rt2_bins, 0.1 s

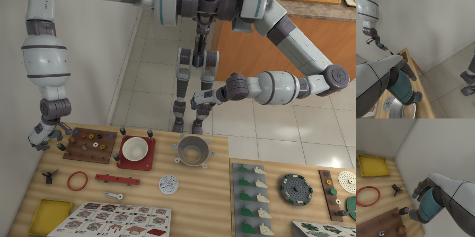R 664 -647 204, -14 -10 -98, 61 -79 -1, 36, tips 22 30 153, 33 86 154, 9 86 154. L 414 23 225, -2 -2 -100, 2 100 -2, 23, tips 21 -28 153, 22 -88 154, 9 -54 93. Base. Camera 996 -63 1113, -50 -2 -87, -10 99 3

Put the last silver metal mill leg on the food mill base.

0 126 128 118 128 128 127 177 128 128 128 128 128 128 128 128 128 128 128 128 128 128 128 205 128 128 128 128 128 128 128 128 128 128 128 128
